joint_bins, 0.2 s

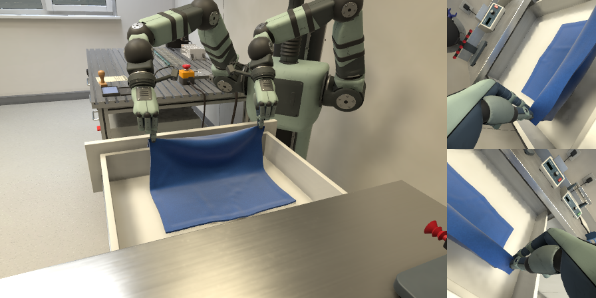R joints 144 1 -22 77 -50 -31 -12, 593 -205 906, -1 0 -100, 79 61 -1, 0, tips 12 37 105, 14 48 107, 6 37 53, -9 36 47. L joints 159 -6 68 109 73 -34 43, 390 5 906, -2 0 -100, -84 -54 2, 0, tips 13 -37 105, 13 -49 107, 5 -38 53, -9 -36 47. Torso joints 508. Camera 1155 200 1221, -83 -32 -45, -38 92 4

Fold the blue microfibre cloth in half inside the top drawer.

107 124 142 100 140 126 142 0 128 128 128 128 128 128 128 128 128 128 128 128 115 137 111 131 122 148 122 0 128 128 128 128 128 128 128 128 128 128 128 128 128
